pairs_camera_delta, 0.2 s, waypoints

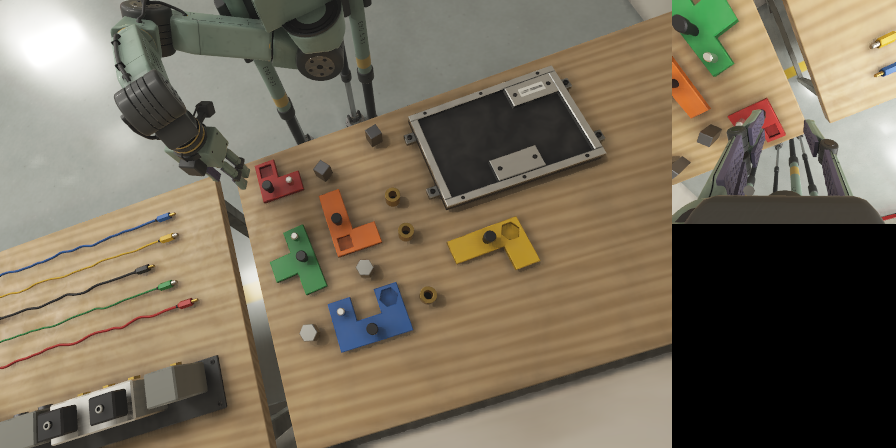R -220 -99 748, 16 29 94, -98 -9 19, 51. Base. Camera 769, -16 -29 -94

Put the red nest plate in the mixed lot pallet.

position x=+33 y=-5 z=+17 rotation rx=+2.2 ry=+4.0 rz=+13.3 | base forward=+0 left=+0 turn_left=+0.0
